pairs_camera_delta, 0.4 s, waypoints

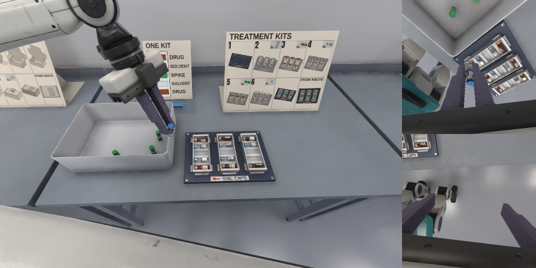R 362 35 182, 0 61 79, 98 14 -11, 128. L -90 -20 411, 28 71 64, 50 -68 53, 15. Base. Head 10 52. Camera 487, 0 -61 -79

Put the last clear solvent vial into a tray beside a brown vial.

R: position x=+0 y=+0 z=+0 rotation rx=+0.0 ry=-0.1 rz=+0.0 | L: position x=+49 y=-3 z=-7 rotation rx=+9.2 ry=+8.2 rz=+25.9 grip=-5 | base forward=+0 left=+0 turn_left=+0.0
